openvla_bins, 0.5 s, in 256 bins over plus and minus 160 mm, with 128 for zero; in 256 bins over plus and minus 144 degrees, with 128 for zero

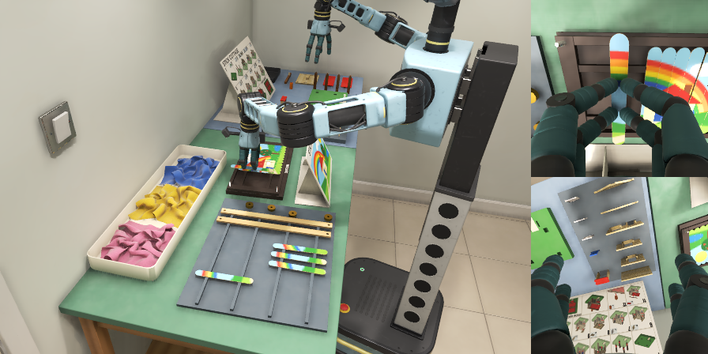R 206 -474 1575, -2 83 56, -48 48 -73, 112, tips 19 -66 131, 19 66 131, -19 66 131, -19 -66 131. L -52 -41 1360, -2 83 55, 16 -54 83, 1, tips 19 8 129, 19 -9 129, -19 -9 130, -19 8 130. Base. Camera 798, 2 -83 -56

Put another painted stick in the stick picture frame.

128 128 128 128 128 128 255 128 128 128 128 128 128 128 128 128 128 128 128 128 128 128 128 128 128 1 128 128 128 128 128 128 128 128 128 128 128 128 128 128 128
